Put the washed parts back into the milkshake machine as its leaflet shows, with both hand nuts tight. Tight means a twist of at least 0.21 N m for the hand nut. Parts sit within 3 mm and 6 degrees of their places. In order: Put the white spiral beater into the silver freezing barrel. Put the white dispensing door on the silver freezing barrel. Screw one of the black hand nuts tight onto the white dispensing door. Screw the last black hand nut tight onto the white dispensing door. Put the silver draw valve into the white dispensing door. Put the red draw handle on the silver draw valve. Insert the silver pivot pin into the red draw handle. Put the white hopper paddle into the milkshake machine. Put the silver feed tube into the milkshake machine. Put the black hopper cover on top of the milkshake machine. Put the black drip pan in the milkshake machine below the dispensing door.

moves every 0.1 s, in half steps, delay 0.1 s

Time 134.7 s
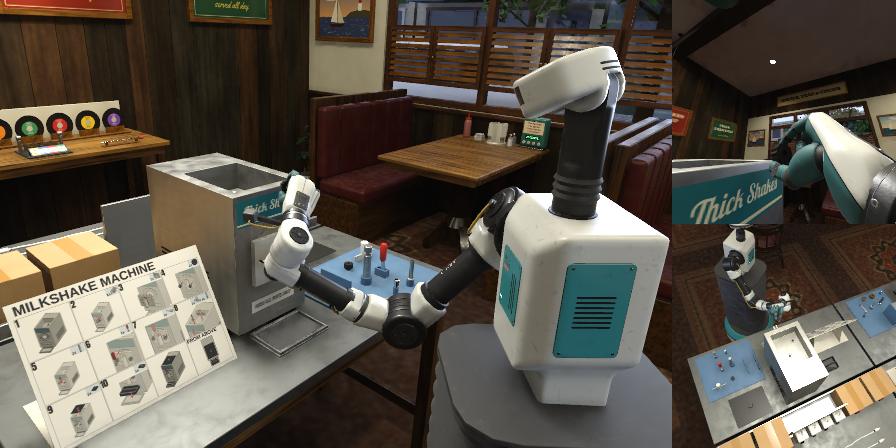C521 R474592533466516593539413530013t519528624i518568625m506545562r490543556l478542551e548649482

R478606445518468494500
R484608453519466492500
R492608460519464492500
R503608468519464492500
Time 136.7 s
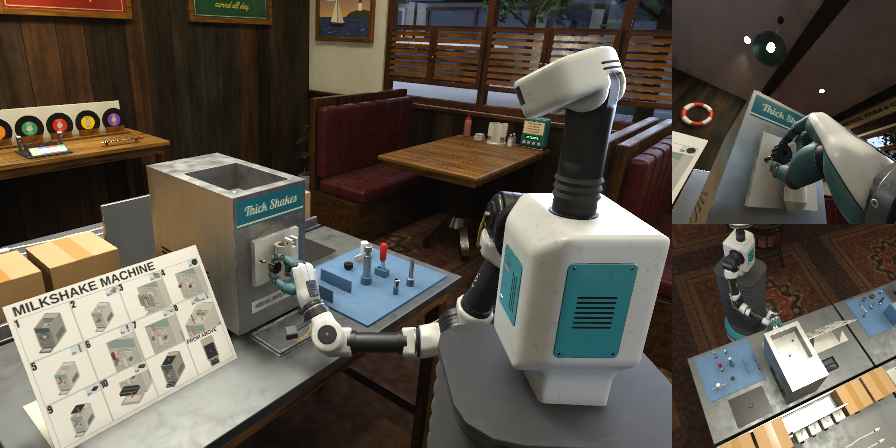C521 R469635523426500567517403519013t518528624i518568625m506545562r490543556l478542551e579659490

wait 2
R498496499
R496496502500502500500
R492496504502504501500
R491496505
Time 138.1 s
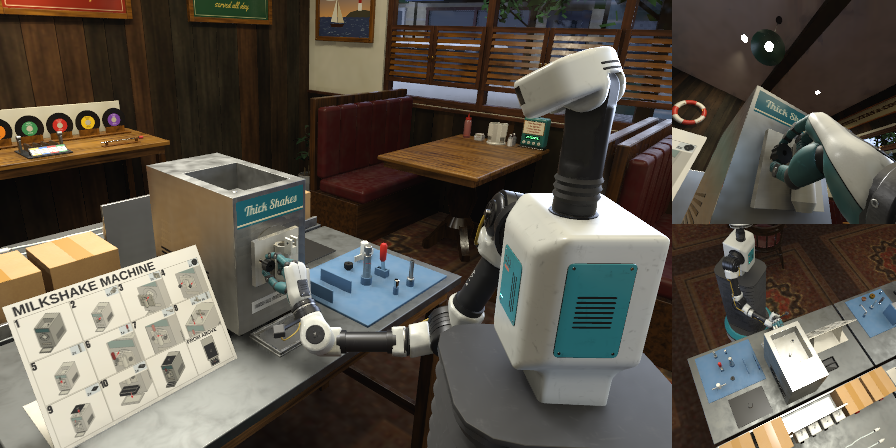C521 R464635526429499571519403517013t519528624i518568625m506545562r490543556l478542551e572657490

R492496506
R501496498
hold
R504498495t498516494i500487495
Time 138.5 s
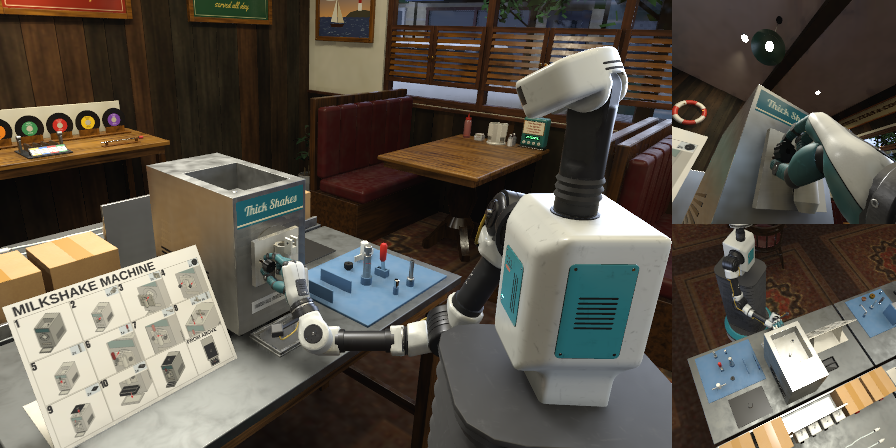C521 R464635526429499571519403517000t520540620i519553620m506545562r490543556l478542551e572657490

Ri500489496m500500501
Ri501488496
Rt499517493i502487495
R508496494t499512496i501492498
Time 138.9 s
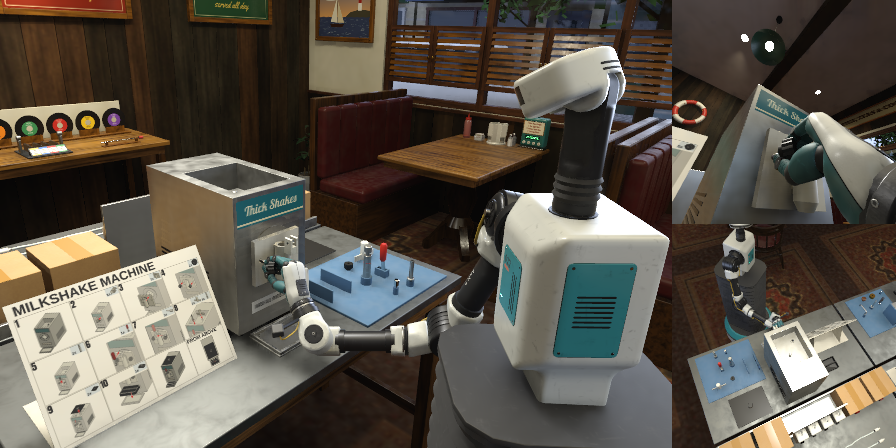C521 R464635526429499571519403517000t519540621i518553621m506546562r490543556l478542551e572657490

R521498478t498510497i500494498
R534498465498502499500
R542500462497504495500i501492497
R541502472492508488500
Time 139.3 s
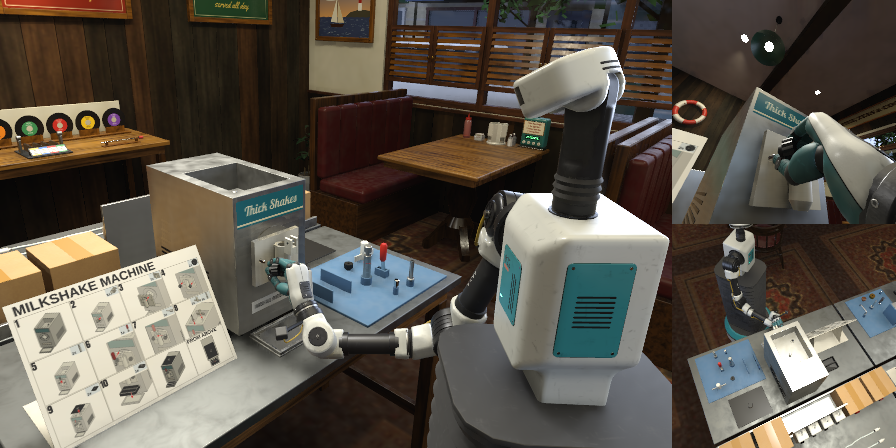C521 R468635522430500571519403518000t518539622i517554622m506546562r490543556l478542551e578659487

R536510488488514480500
R532514505483520476500
R538514521480522473500t499512496
R546512533478520474500t500515494i502489495
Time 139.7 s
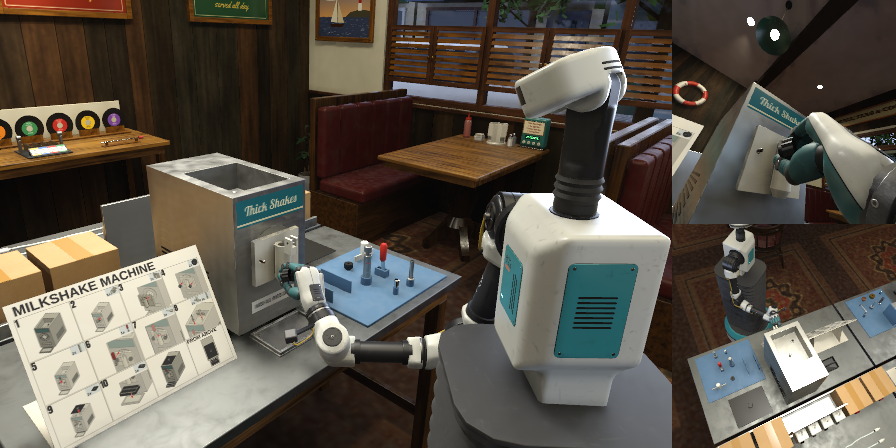C521 R476639521438515577508404525000t518539622i517554622m506546562r490543556l478542551e583661481

R554510545475520474500t500518493i503486494
R559510557472518474500t500519492i503486494
R560512565469516475500t500518492
R558514571468512473500
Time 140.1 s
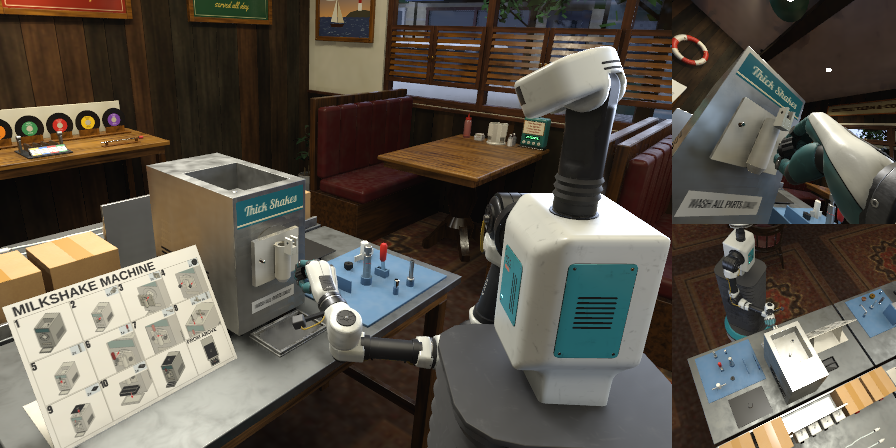C521 R486642531453539579495409542000t518540621i520553622m506546562r490543556l478542551e590661485

R553512574468508473500
R542514571468502473500
R530516571468500473500
R518520564470496470500
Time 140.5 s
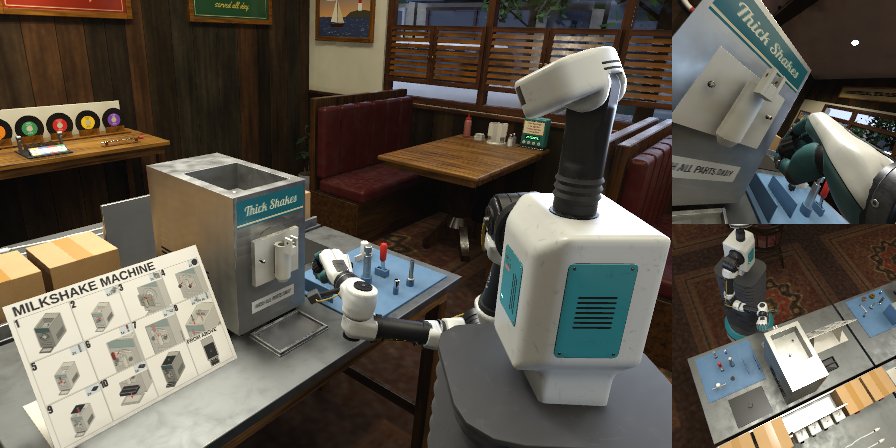C521 R496647545464563569481423561000t518541621i520553622m506546561r490543556l478542551e596657499

R510522560473494467500
R504522555475492467500
R501522552477492468500
R498522550478490467500t501517493
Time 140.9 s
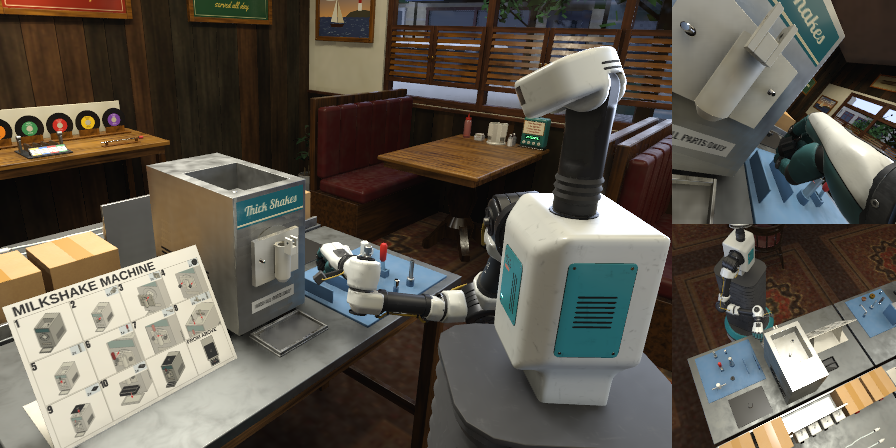C521 R498653556477581554463441572000t518541621i520553622m506546561r490543556l478542551e596647517

R497524547477490465500
R496526549477488465500
R496526551478488467500
R499526558477486468500
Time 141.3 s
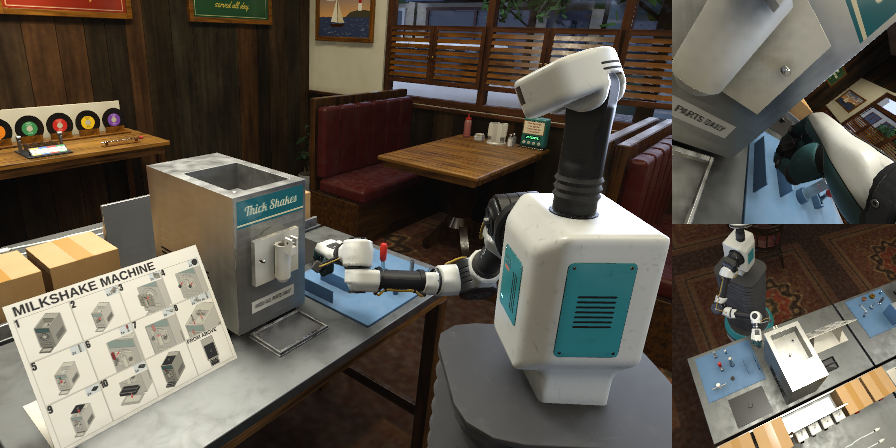C521 R498659566493591540446463575000t519541621i520553622m506546561r490543556l478542551e594636529

R500526562473486470500
R501524568472484474500
R499526580468484482500t502517493
R498530581469484490500
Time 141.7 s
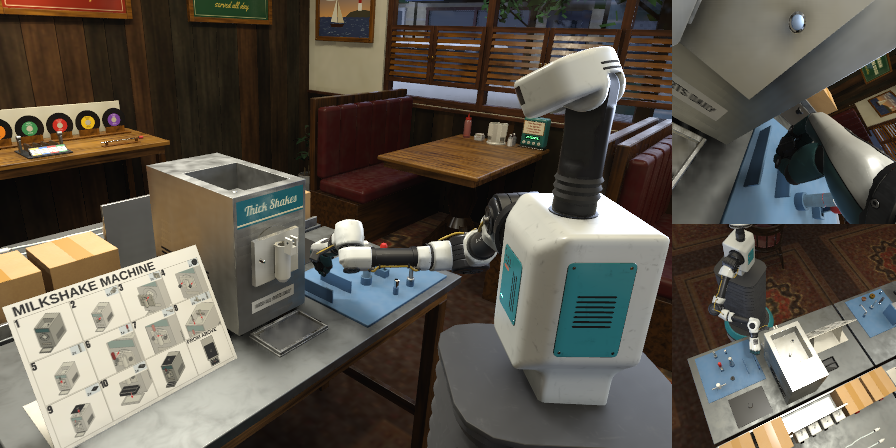C521 R498665578509597524433488573000t519541621i520553622m506546561r490543556l478542551e591624539

R498536566476488498500
R498544540485490503500
R500546516
R503538500
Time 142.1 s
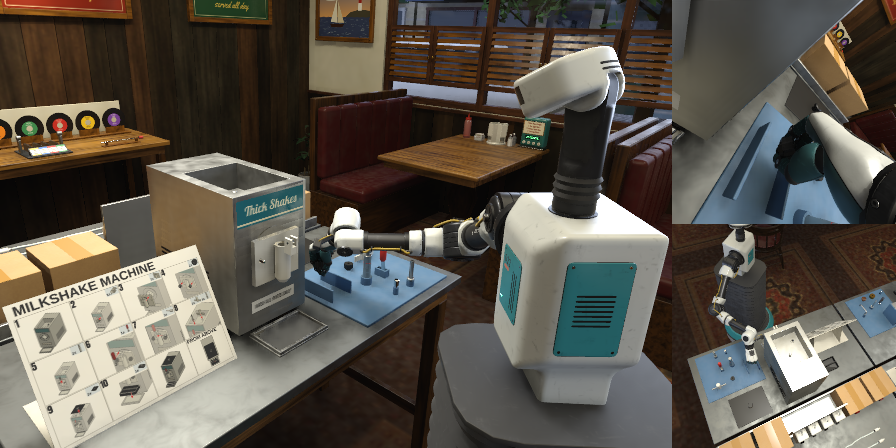C521 R498674590510599509427501568000t520541621i520553622m506546561r490543556l478542551e587624539

R502520494
hold
hold
hold
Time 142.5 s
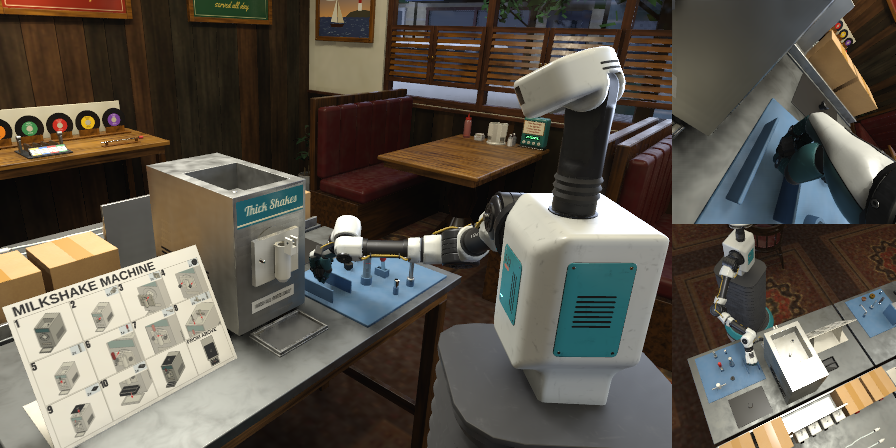C521 R498678590510599510427500568000t520541621i520553622m506546561r490543556l478542551e587626538

hold
R503506497499500502500
R503516497497500503500
R504522498497500503500t502517493i499486494
R503522500497498503500
R504522498497498503500
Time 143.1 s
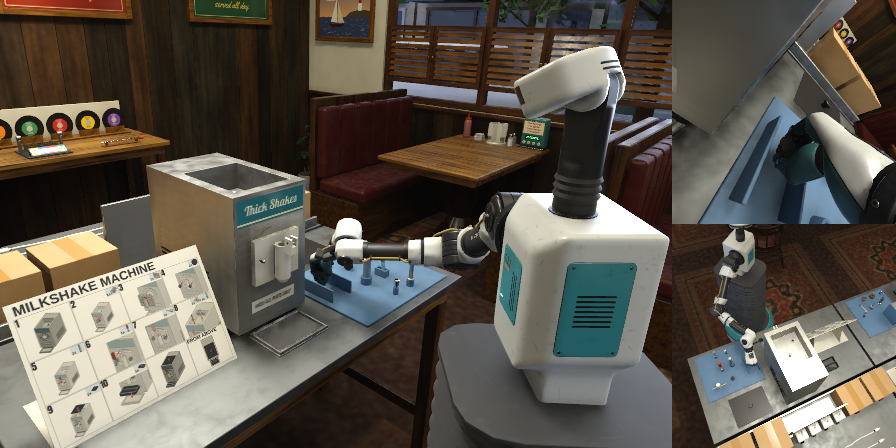C521 R498681590508599508427500568000t520541621i518553622m506546561r490543556l478542551e587628537

R503520497497498503500i502487495
R503512497
hold
R501496498
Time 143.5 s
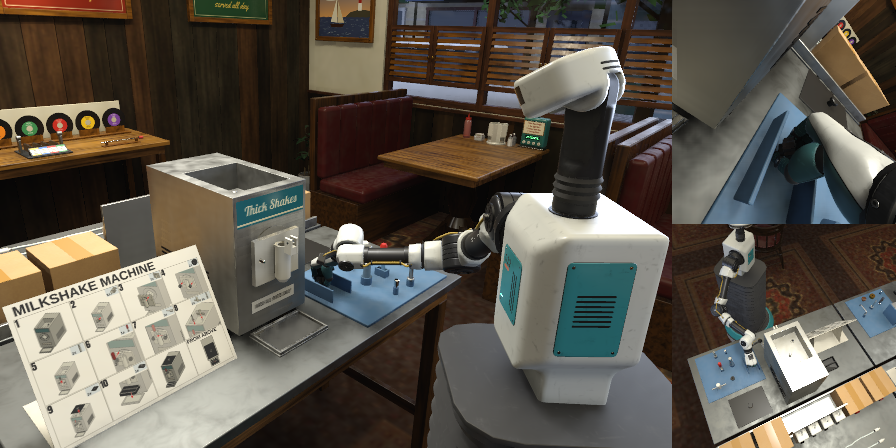C521 R498685589507600507426500567000t521541621i517553622m506546561r490543556l478542551e587629536

hold
hold
Rt499508497i501493497m500500501
Rt499500500i500500501m500500501
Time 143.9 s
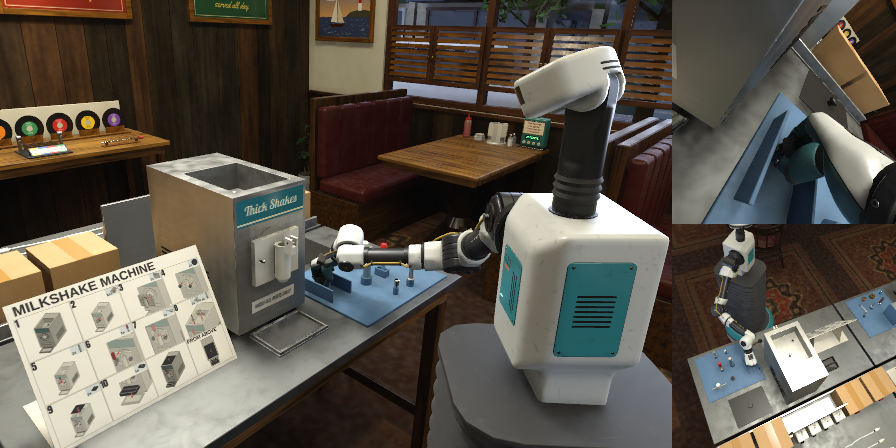C521 R498685590507600507426500567000t521541621i517553622m506546561r490543556l478542551e587629536

Rt500498500i500502500m500500501
Rt500497500i500504500m500500501
Rt499487501i499512501m500499503r500499502l500499501
Rt496476502i499520502m500499504r500500504l500499504
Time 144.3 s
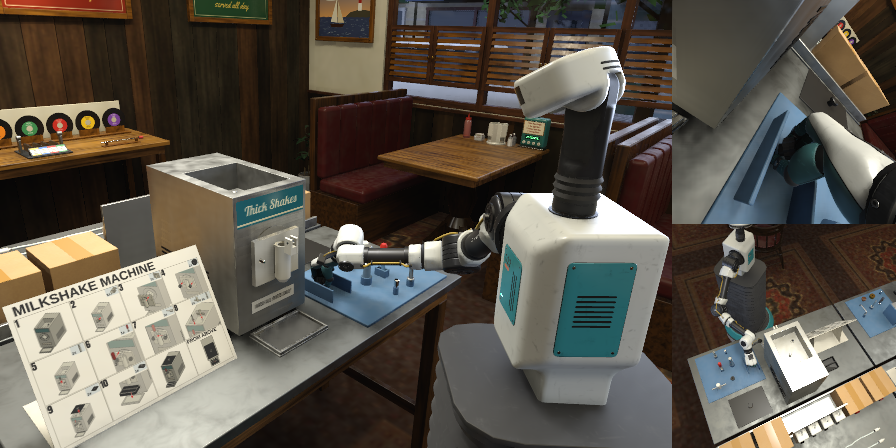C521 R498685590507600507426500567002t521535622i517560623m506545563r490543556l478541552e587629536

Rt495477502i499517502m500499505r500499504l500499503
Rt494481501i499513502m500498508r500497504l501499505
Rt495488500i499509501m500499508r500497504l501499504
Rt498499501i499508501r500499505l501499504
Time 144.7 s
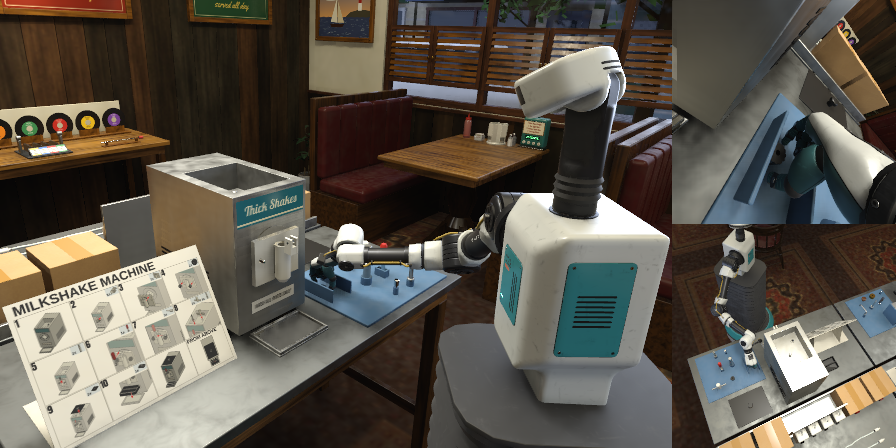C521 R498685589506600507426500567035t514510624i515577625m506543572r490540562l479539557e587629536

Rt501505500l500500502
Rm500500501r500500502l500500501
Rt501504500r500500501
hold
Ri500501500
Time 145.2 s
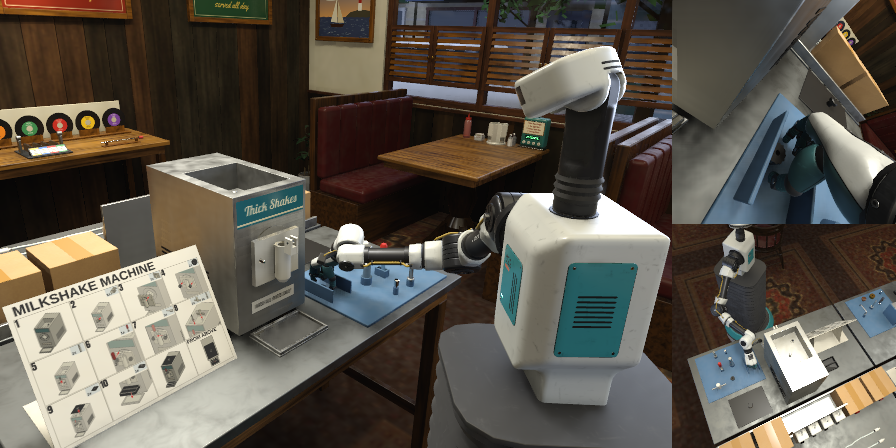C521 R498685590506600507426500567032t515515624i515581626m506543574r490540566l479539559e587629536

hold
Rt500504500i500496500
Rt500511499i501488499m500500497r500500498l500500498
Rt501516498i502483498r500500497l501500497
Rt501510498i502487498m500500497r500500497
Rt500491501i500508501m500500502r500500502l500500502
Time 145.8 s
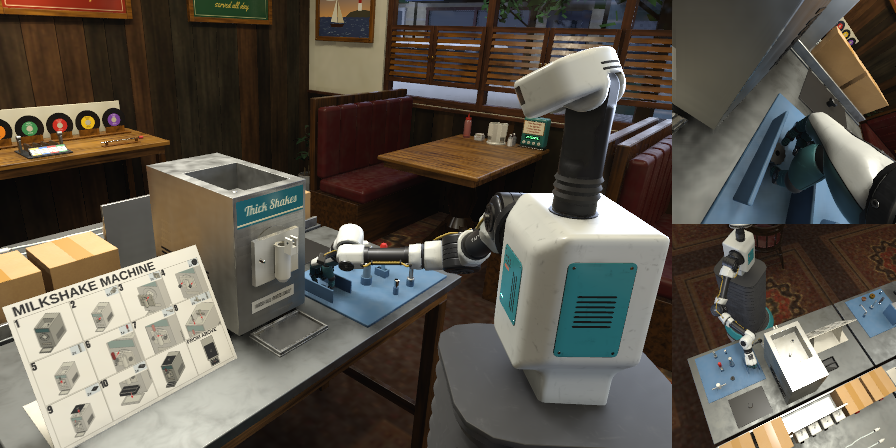C521 R498685590506600507426500567013t515527623i516568624m506543571r490540563l479539557e587629536

Ri498514502r500500502l500500502
Rt499488501i498516501r500500502
Rt500495500i499511500m500500501r500500501l500500501
Ri500507500
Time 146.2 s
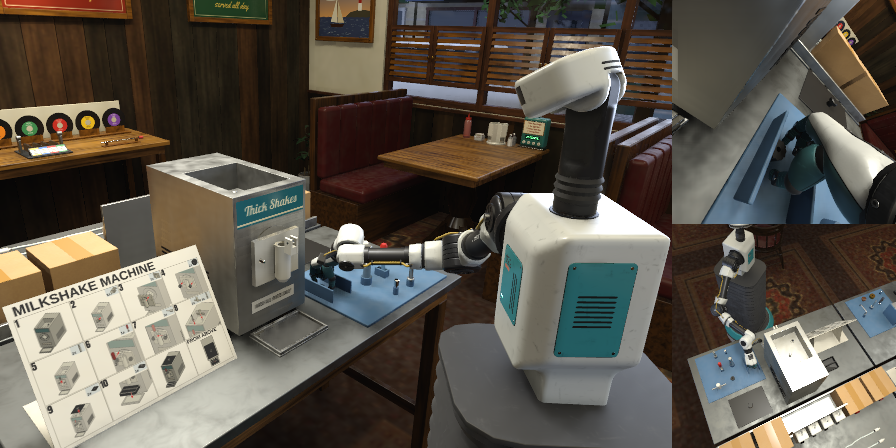C521 R498685589506600507426500567030t515516624i515580625m506543574r490540565l479539559e587629536

R500498497
R498492496i500502500
R494488495499500502500i500501500
R494486492497500503500i500498500
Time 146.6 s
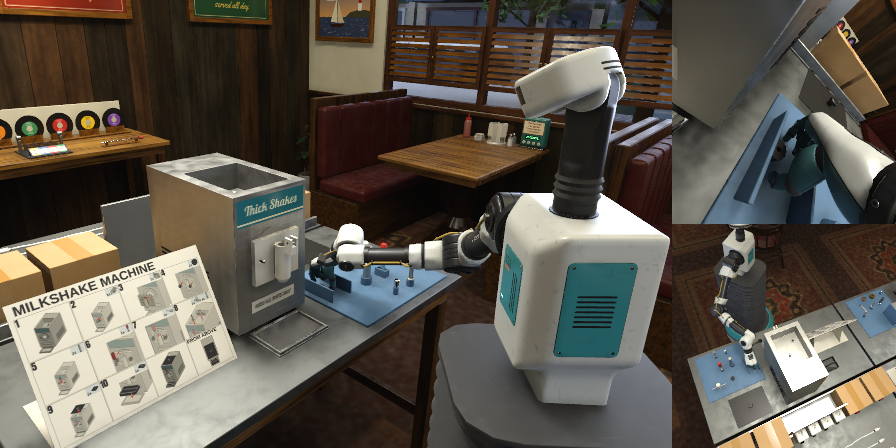C521 R498685589506600507426500567034t515515624i515584625m506543574r490540566l478539559e587628536

R495488491493500505500t500501500i500495500
R496490489493500505500i501495500
R496490489493500505500
R498492490495500506500i500498500
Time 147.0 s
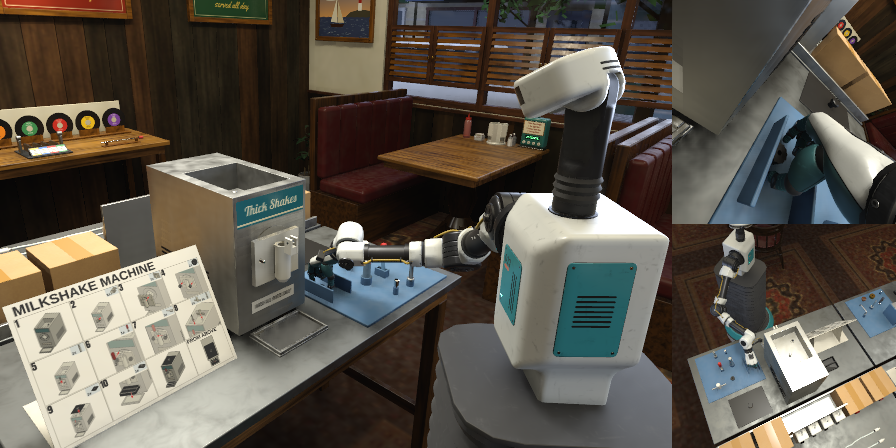C521 R497683588503600503426501567031t515515624i515580625m506543574r490540566l478539559e588627537

R498492493495500506500
hold
hold
hold
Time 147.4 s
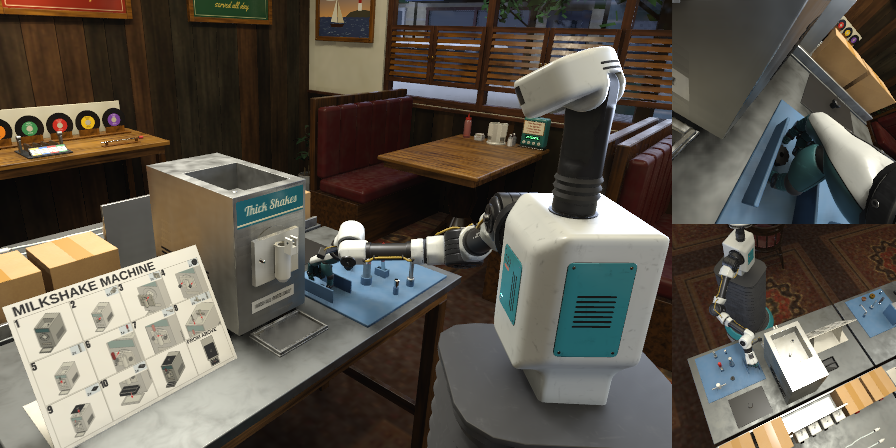C521 R496682587500600500426500567030t515516624i515578625m506543574r490540566l478539559e589626538

hold
hold
R499498494
R499500494
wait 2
R500496497
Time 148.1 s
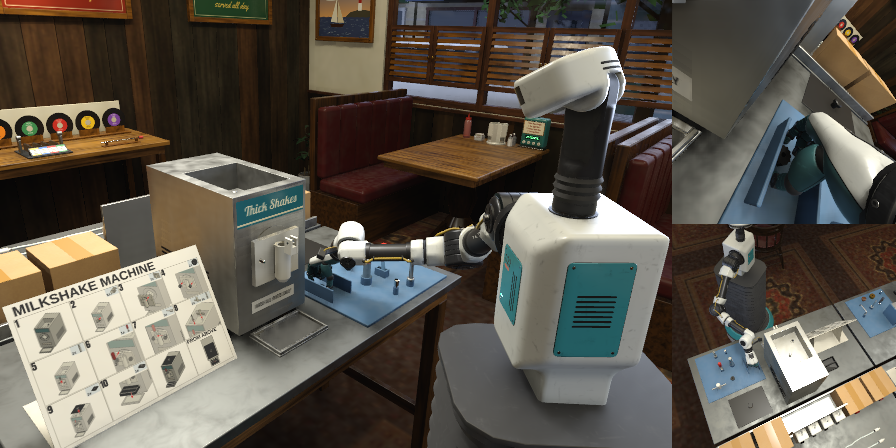C521 R496683586500600500426500567030t515516624i515578625m506543574r490540566l478539559e588626537

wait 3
Rt500504500i500495500
hold
Rt500504500i500495500
Rt500504500i500495500
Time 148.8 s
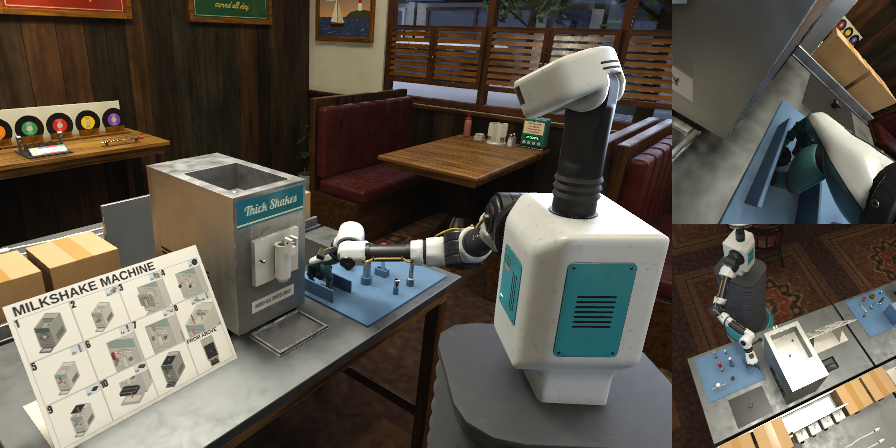C521 R496683586500600500426500567024t515519624i515574625m506543574r490540566l478539559e588627537

Ri500495500
Rt500504500i500495500
Rt500504500i500495500
Rt500504500i500494500
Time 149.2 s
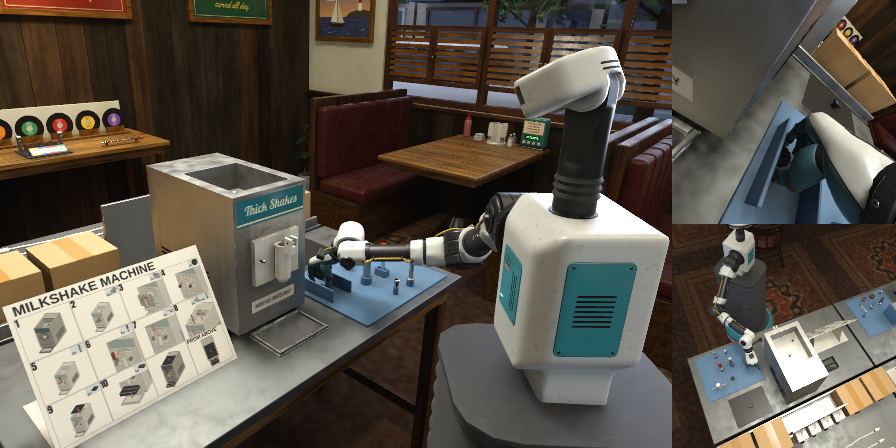C521 R496683586500600500426500567017t515523624i515568626m506543574r490540566l478539559e588627537

Rt500499500i500499500
Rt500509498i501489497m500500499r500500499l500500499
Rt501521494i503479493m500500497r500500497l501500497
Rt503529490i505473489
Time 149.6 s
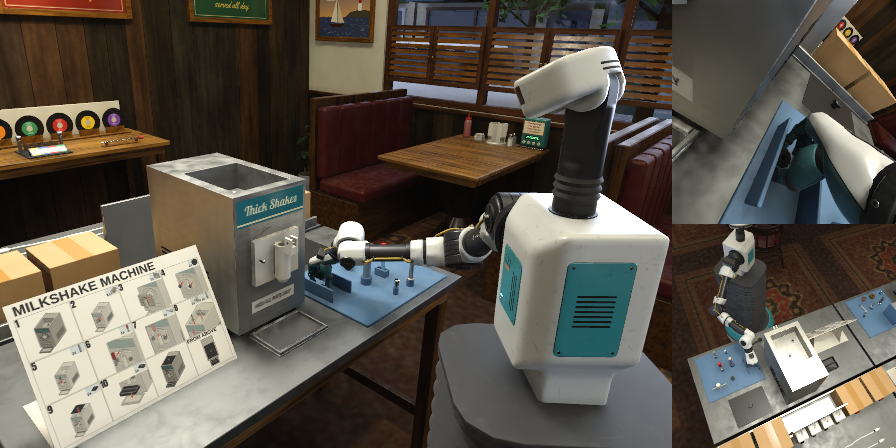C521 R496683586500600500426500567015t515524624i515565625m506543573r490540565l479539558e588627537

Rt503528491m500500497r500500497l501501497
Rt503528491i502473489m500500497r500500497l501500498
Rm500500497r500500497l500500498
Rt508527491m500500497r500500497l500500498
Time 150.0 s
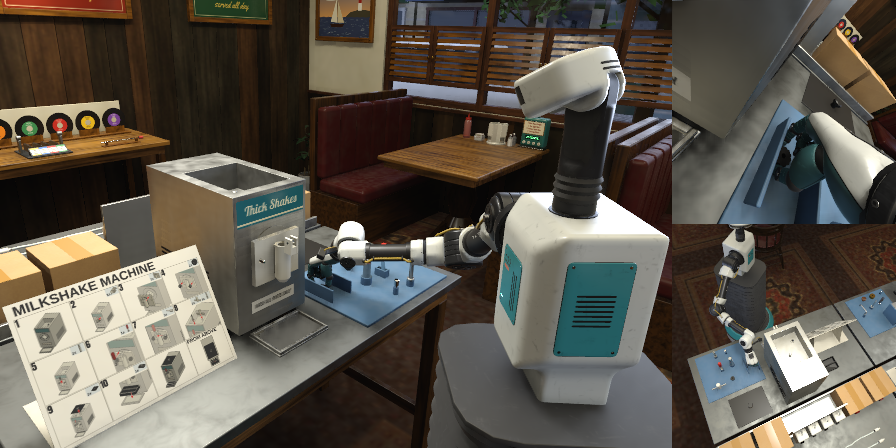C521 R496683586500600500426500567014t513525624i516565625m506543569r490540561l479539555e588627537

hold
R501492498i504474490m500500497r500501497l500501498
R506474502
R507454504
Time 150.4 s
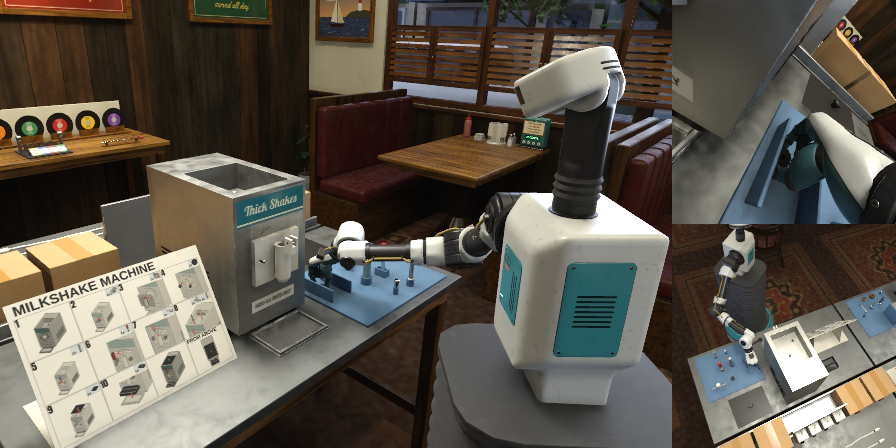C521 R496682586500600500426500567014t518525624i515565625m506543565r490540558l479540553e589625538

R508440506t501528491m500501498r499501499l500501499
R506438502501502498500
R507444488505504497500
R508454465511506493500t500527491m500501499r500501499l500501499
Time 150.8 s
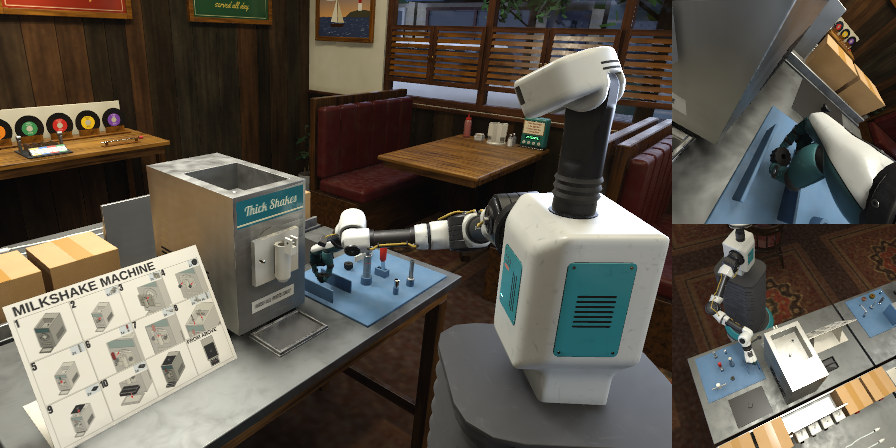C521 R497671587501600502427500568014t518526624i515565625m506544563r490541557l478541552e592614544

R509466435518508494500
R506474414525512498500
R503476409529516509500
R496474417529516519500
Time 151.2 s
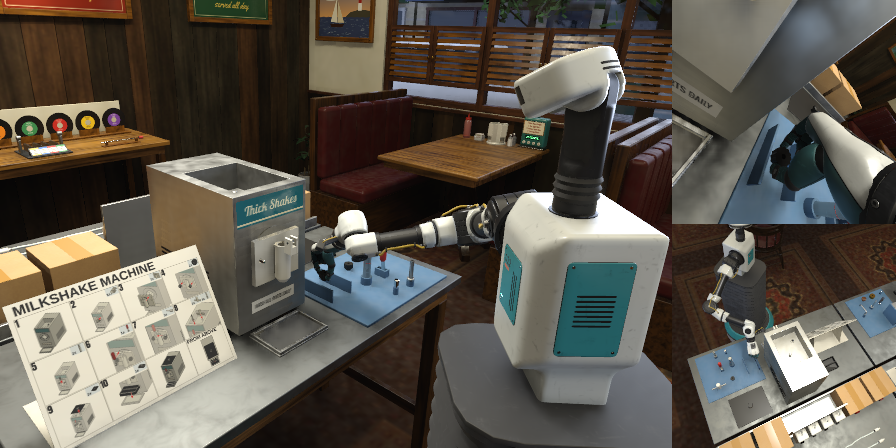C521 R498666573502599517432489573014t517526624i515565625m506545563r490542556l478542551e596617543

R494470428527516524500
R494470438524516528500
R493468445523514532500
R494470448522514533500
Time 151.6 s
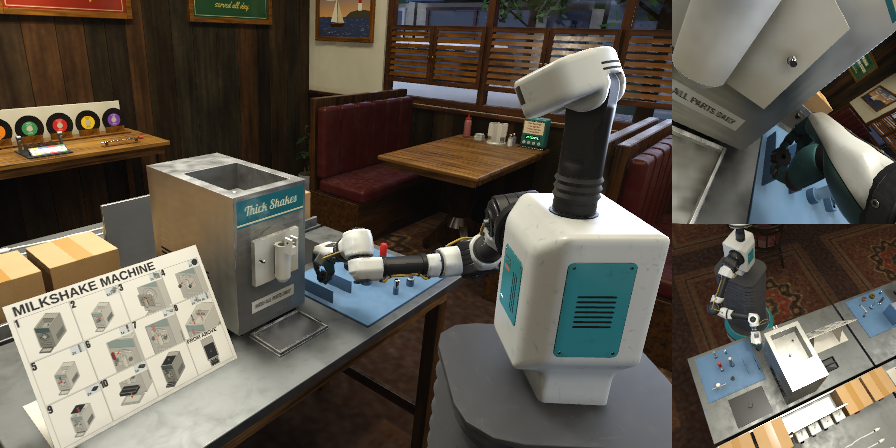C521 R497660562487593533444465576014t517526624i515565625m506545563r490542556l478542551e597635531

R497470451522514533500
R498468452522514533500t500527490i505473489r500501500
R497470451523512532500
R495472447524512530500
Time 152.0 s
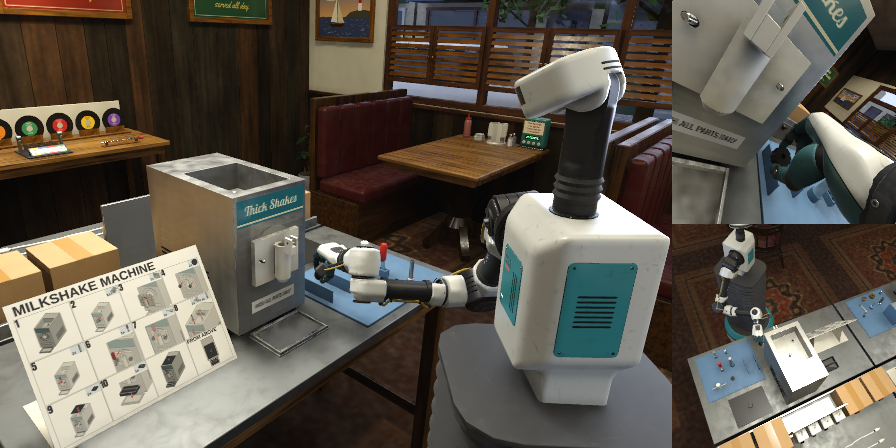C521 R496653553470583548462444573014t514526624i519565626m506545563r490543556l478542551e598648515

R490476440526512529500
R487476435528510529500t505526491
R479474425531506525500
R471472419532502524500t508526491
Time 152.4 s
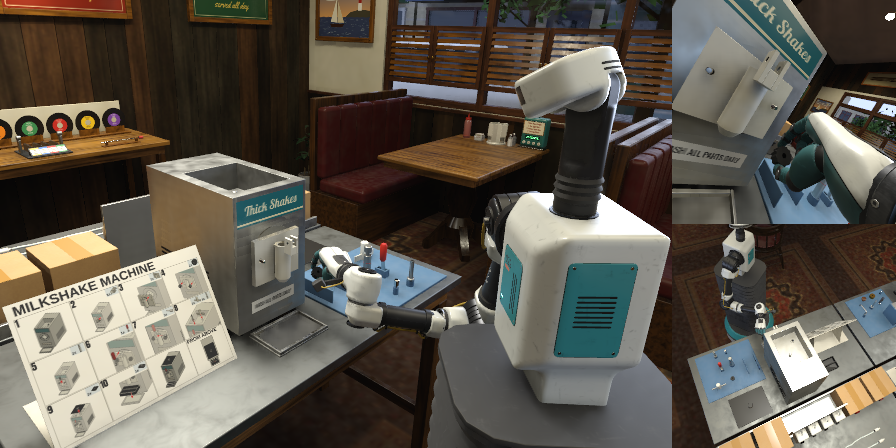C521 R494648542460566564479426563013t512527623i520565626m506545563r490543556l478542551e595658495

R455474413533498522500
R443476415536494522500
R437480419533490522500
R441484430531486523500
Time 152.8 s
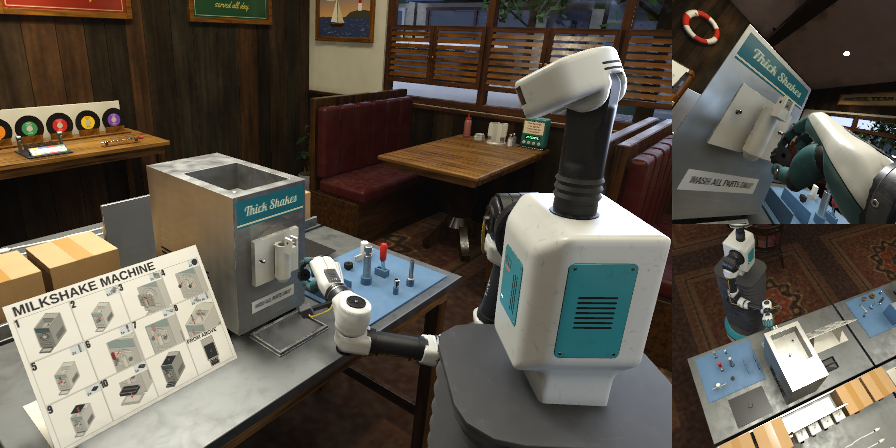C521 R484642526450543576491411544014t515526624i520565626m506545563r490543556l478542551e588662479

R446486446528482526500t506527491
R454488462525480526500
R465486479524478528500
R474484494521478528500t506527491
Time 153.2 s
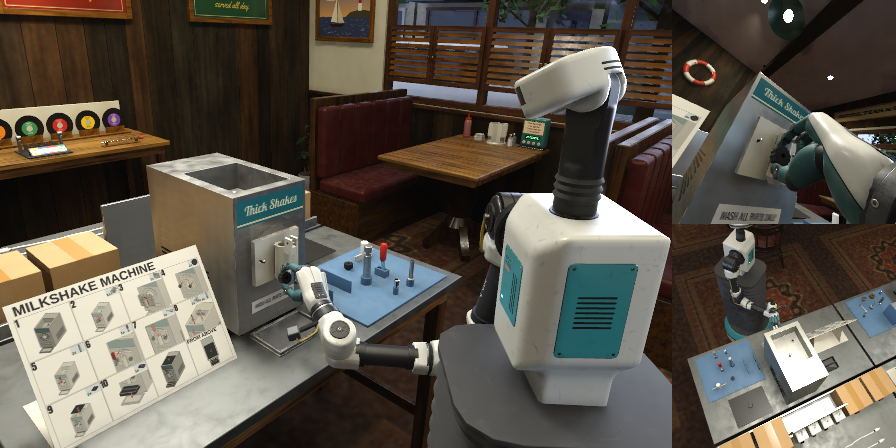C521 R474639517436519574503404528014t516526624i520565626m506545563r490543556l478542551e584661479

R482480509518480528500
R486480517514482524500
R484484523509488518500
R478490523
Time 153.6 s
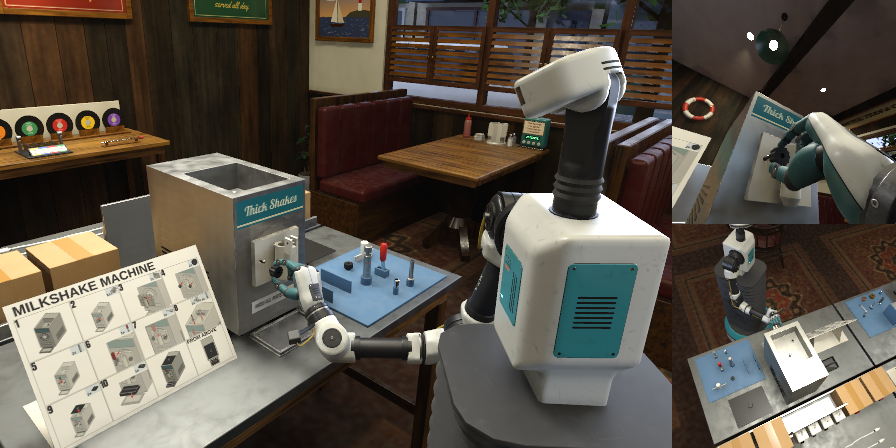C521 R471635520426501567516403519014t519526624i520565626m506545563r490543556l478542551e581659488

R482494516
hold
hold
hold
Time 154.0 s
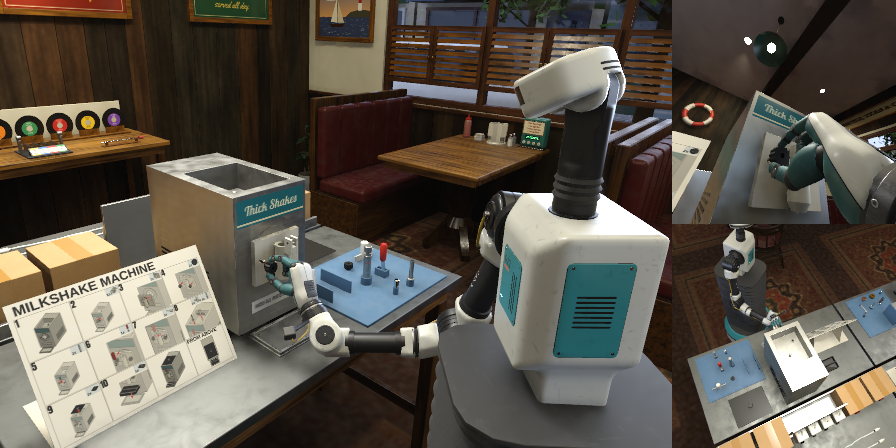C521 R468635522426500567517403519014t519526624i520565626m506545563r490543556l478542551e579659490

hold
hold
R499496502500504500500
R496494505498506499500
R495494506500508497500
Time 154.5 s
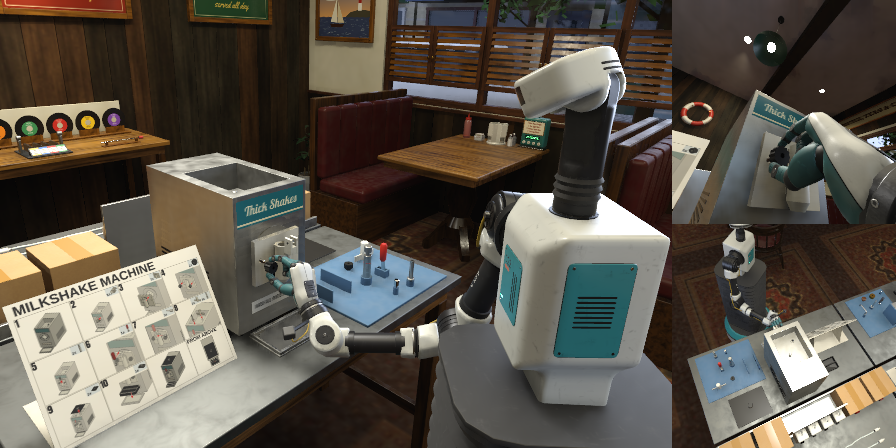C521 R468635523427501568517403519014t519526624i520565626m506545563r490543556l478542551e578659489

R495496506500506497500
R497496503500504500500
hold
hold
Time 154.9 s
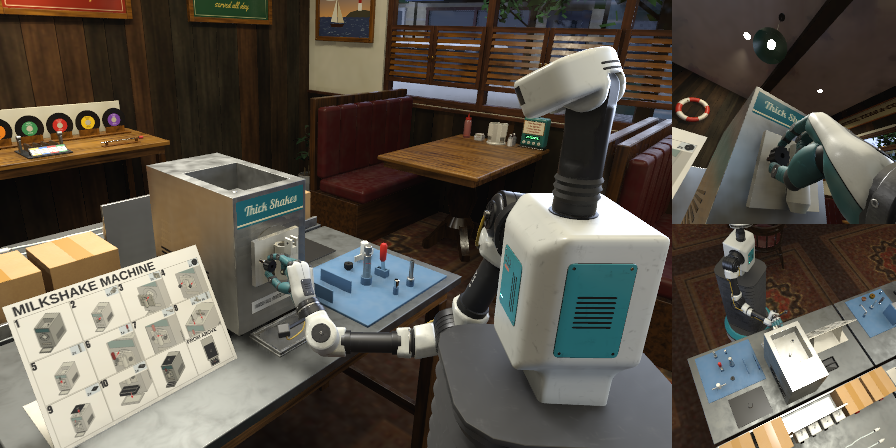C521 R467635524429501570517403519014t519526624i520565626m506545563r490543556l478542551e576658489

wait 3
R500494497500502500500
R498494499
R497494500
R499496502
R497496503
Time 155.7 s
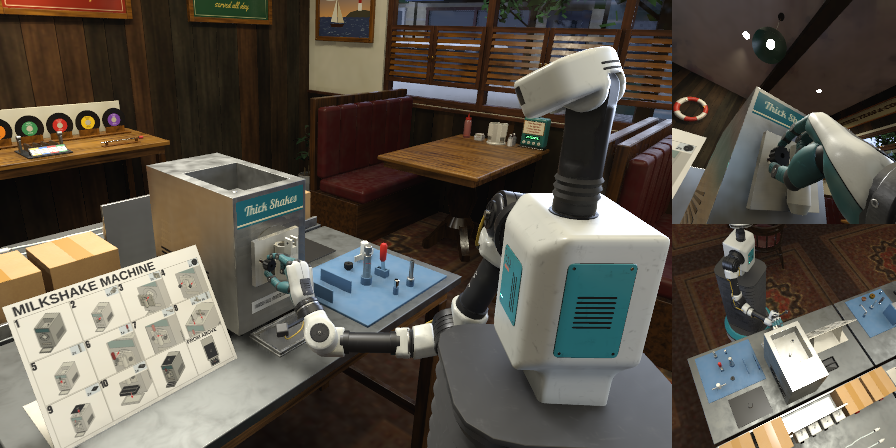C521 R466634524430501571517403519014t519526624i520565626m506545563r490543556l478542551e575658489

R497496503
hold
R499494502
R499496502
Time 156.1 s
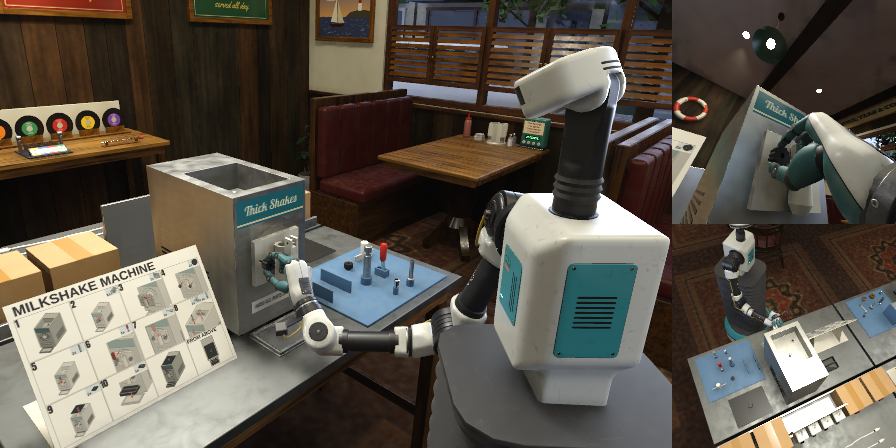C521 R466634525430501571517403519014t519526624i520565626m506545563r490543556l478542551e575658489

R499496502
R497498500
R497496500
R497496500
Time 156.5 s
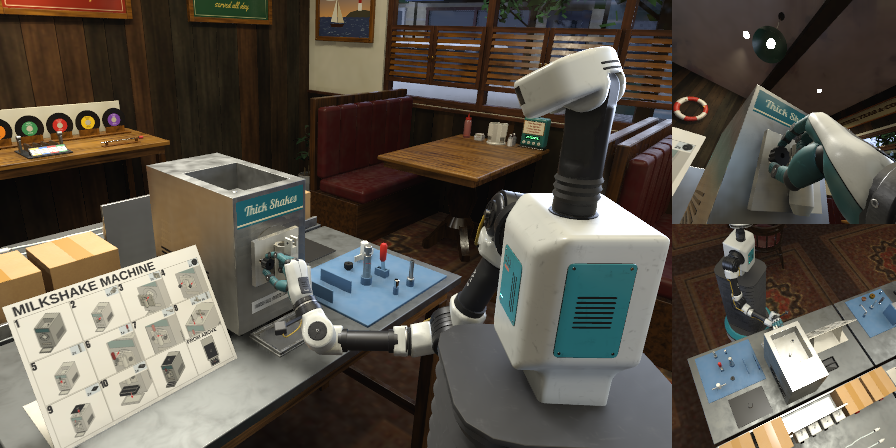C521 R465634526430501571517403519014t519526624i520565626m506545563r490543556l478542551e574658490

R499496502t504527491
R499496502
R499496502
R499496502
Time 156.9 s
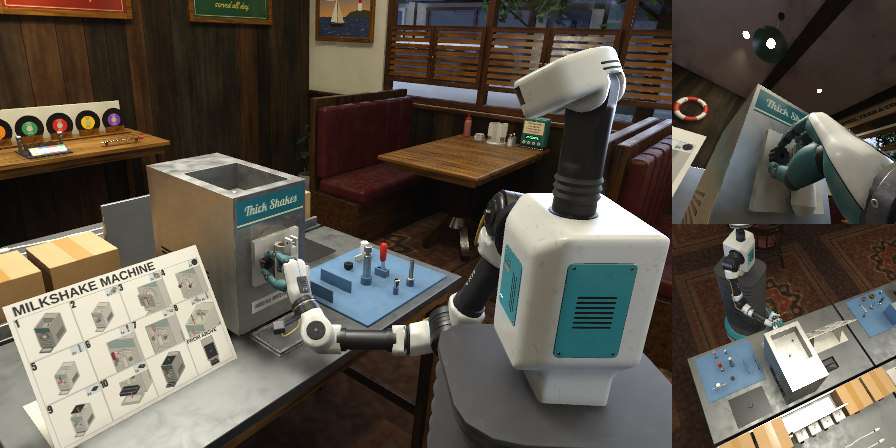C521 R465634526430501571517403519014t521526624i519565626m506545563r490543556l478542551e573657490

R499496502
R497496500
R497494500
hold
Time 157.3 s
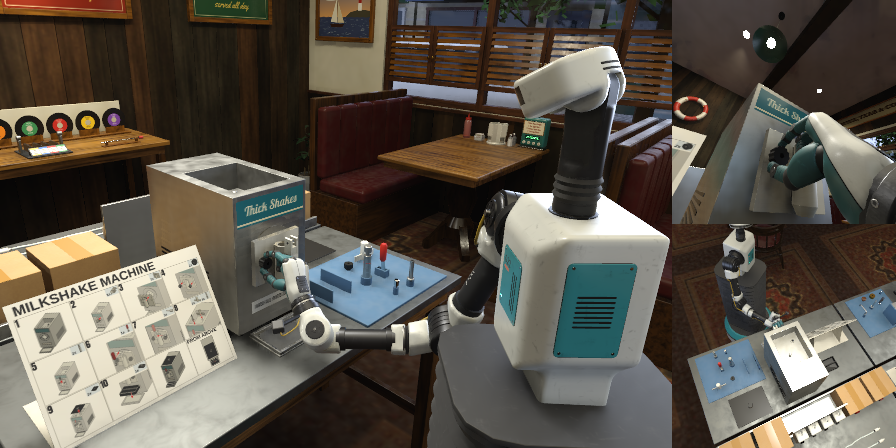C521 R464634527430501571517403519014t521526624i519565625m506545563r490543556l478542551e573657490

R501496498
hold
Rt501527490
hold
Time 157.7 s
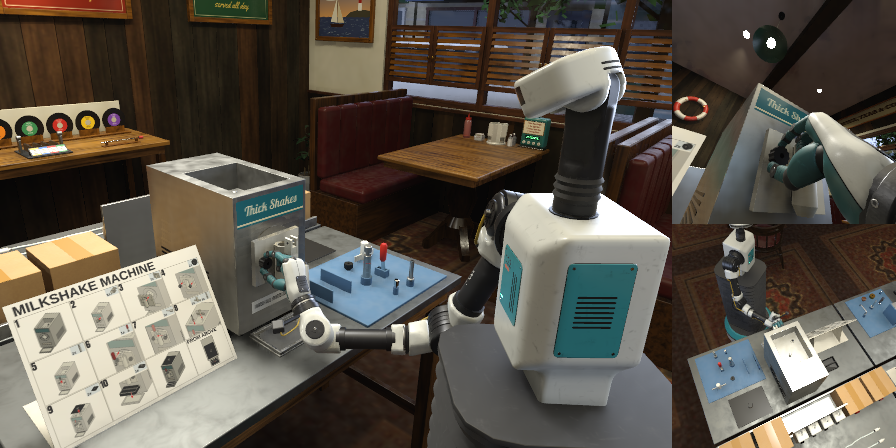C521 R464634527430501571517403519014t521526624i519565625m506545563r490543556l478542551e573657491

hold
hold
R500498497502494501500
R498500496502490501500t500527491
R500500497502490501500
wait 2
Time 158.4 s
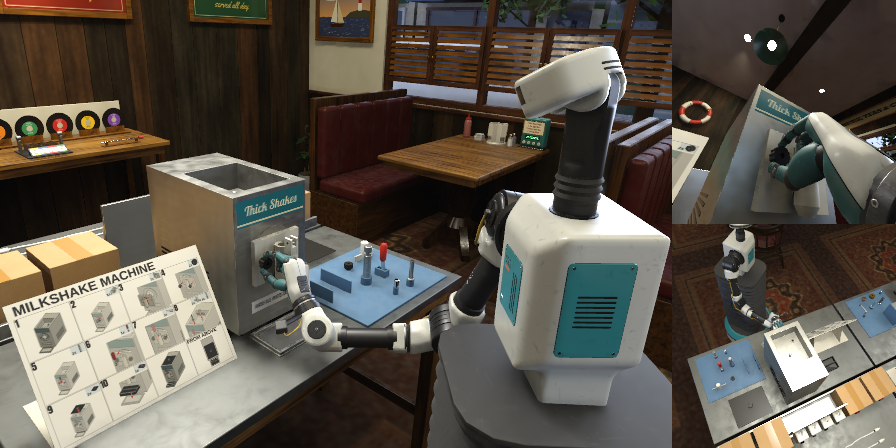C521 R464634527426500567517403519014t520526624i519565625m506545563r490543556l478542551e574657492

hold
hold
Rt500509497i500491497m500500501r500500501l500500501
Rt500496500i500504500m500500502r500499502
Rt499495500i502504500m500500503r500499502l500499502
